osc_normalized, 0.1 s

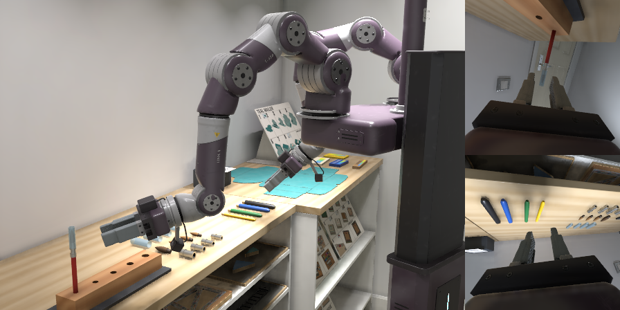R 366 67 981, 54 45 -71, -64 76 0, 34. L 189 717 1022, 39 88 -27, -92 39 -4, 32. Base. Camera -739 1174 1396, 74 -64 -20, -65 -76 0

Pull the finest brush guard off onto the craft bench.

[-0.002, 0.000, 0.001, 0.000, 0.000, 0.000, 0.27, -0.002, 0.039, 0.002, 0.070, -0.019, -0.011, 0.31, 0.000, 0.000, 0.000]
